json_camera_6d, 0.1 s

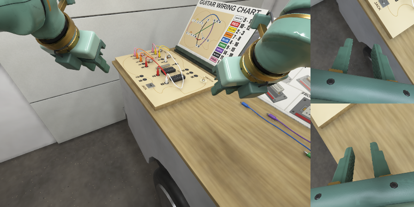R 168 -34 377, -6 24 97, 99 -8 8, 27. L -152 -98 405, 17 21 96, 96 17 -21, 32. Base. Head 0 41. Camera 409, 0 -75 -66
{"right": {"position": [0.168, -0.034, 0.377], "rotation": [-0.094, -0.967, 0.237, 0.994, -0.076, 0.081], "gripper": 0.027}, "left": {"position": [-0.152, -0.098, 0.405], "rotation": [0.211, -0.962, 0.175, 0.963, 0.174, -0.205], "gripper": 0.032}, "base": [0.000, 0.000, 0.000], "head": [0.001, 0.716]}

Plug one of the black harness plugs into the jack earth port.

{"right": {"position": [0.168, -0.034, 0.377], "rotation": [-0.094, -0.967, 0.237, 0.994, -0.076, 0.081], "gripper": 0.027}, "left": {"position": [-0.152, -0.098, 0.406], "rotation": [0.211, -0.962, 0.176, 0.963, 0.174, -0.205], "gripper": 0.032}, "base": [-0.006, -0.013, 0.018], "head": [0.000, 0.716]}
